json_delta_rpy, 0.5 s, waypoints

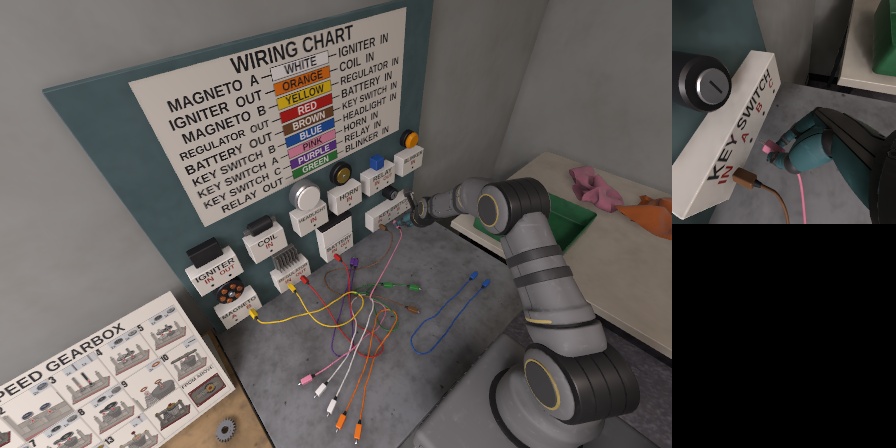R 603 -247 74, 66 38 -65, -1 -86 -51, 2, tips 15 29 104, 14 49 106, 5 38 53. Base. Camera 124 338 800, 60 -41 -69, -63 -77 -8

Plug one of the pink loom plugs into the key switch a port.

{"arm": {"position": {"x": 4.2, "y": 0.4, "z": -1.9}, "rotation": {"roll": -0.3, "pitch": -0.1, "yaw": -0.1}, "grip": 0.00, "thumb": {"thumb_x": 0.0, "thumb_y": 7.5, "thumb_z": -2.5}, "index": {"index_x": -0.2, "index_y": -7.0, "index_z": -2.5}, "middle": {"middle_x": 0.0, "middle_y": 0.0, "middle_z": -0.1}}}
